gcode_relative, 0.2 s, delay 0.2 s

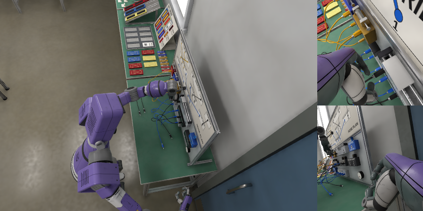R 475 -265 120, -10 86 -50, 80 37 47, 12, tips 18 28 106, 18 66 108, 6 43 74, -10 40 66. L 556 326 255, 16 -50 -85, -5 -87 50, 9, tips 18 -29 106, 18 -64 108, 6 -43 74, -10 -40 66. Base. Camera 167 -446 1576, 17 50 -85, 98 -19 8

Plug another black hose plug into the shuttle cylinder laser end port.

T1 G91 G1 X0.0 Y0.0 Z0.0 A0.0 B0.0 C0.0 S12.0
T2 G91 G1 X-14.6 Y-25.9 Z7.1 A-1.1 B-1.7 C-6.2 S9.4
